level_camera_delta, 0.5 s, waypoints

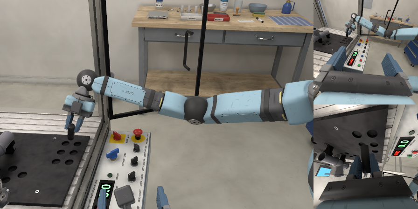R -283 581 837, -29 84 -46, 96 27 -12, 23. L -36 417 371, -13 7 99, 99 5 13, 94. Camera 1473, 1 50 87, 100 -2 0

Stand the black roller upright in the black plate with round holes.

R507500474472529482491
